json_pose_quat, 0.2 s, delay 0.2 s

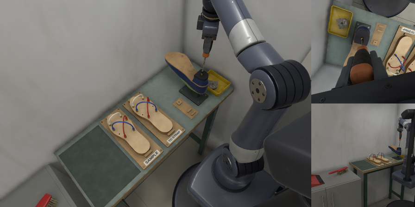R 385 -178 333, 0 1 -100, -53 85 1, 29. Base. Camera 56 363 884, 43 -35 -83, -70 -71 -7
{"arm": {"position": [0.385, -0.178, 0.333], "rotation": [0.002, -0.278, 0.961, 0.006], "gripper": 0.029}, "base": [0.000, 0.000, 0.000]}

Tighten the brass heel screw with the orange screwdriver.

{"arm": {"position": [0.385, -0.178, 0.337], "gripper": 0.000}}
